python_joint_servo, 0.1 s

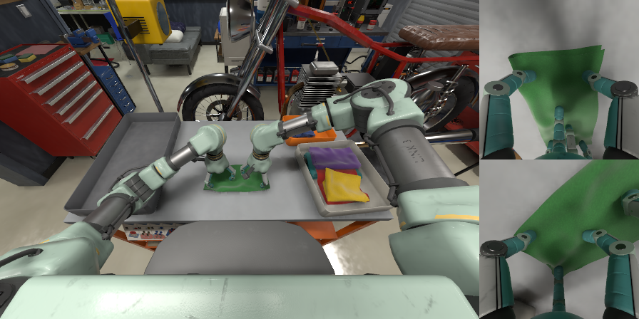R joints 93 17 -124 98 106 -66 76, 470 -75 895, 0 0 -100, 92 39 1, 81, tips 0 -49 147, 42 25 146, -42 23 146. L joints 48 19 -56 99 105 -140 -41, 466 88 896, 0 0 -100, 92 40 -1, 81, tips 0 49 147, 42 -24 147, -42 -24 147. Torso joints 461. Base. Head 0 52. Camera 101 0 1489, 61 0 -79, 0 -100 0
right.servo_j([1.621, 0.296, -2.167, 1.709, 1.843, -1.154, 1.322])
right.gripper.move(0.081)
right.move_thumb(0.000, -0.049, 0.147)
right.move_index(0.042, 0.025, 0.146)
right.move_middle(-0.042, 0.023, 0.146)
left.servo_j([0.835, 0.335, -0.985, 1.732, 1.838, -2.437, -0.724])
left.gripper.move(0.081)
left.move_thumb(0.000, 0.049, 0.147)
left.move_index(0.042, -0.024, 0.147)
left.move_middle(-0.042, -0.024, 0.147)
torso.move(0.461)
base.move(0.000, 0.000, 0.000)
head.move(0.000, 0.907)

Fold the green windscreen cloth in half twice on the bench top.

right.servo_j([1.601, 0.292, -2.144, 1.660, 1.867, -1.177, 1.168])
right.gripper.move(0.082)
right.move_index(0.043, 0.025, 0.146)
right.move_middle(-0.043, 0.025, 0.147)
left.servo_j([0.835, 0.353, -1.013, 1.766, 1.837, -2.415, -0.594])
left.gripper.move(0.082)
left.move_thumb(0.000, 0.048, 0.147)
left.move_index(0.042, -0.025, 0.147)
left.move_middle(-0.043, -0.025, 0.147)
head.move(-0.001, 0.907)
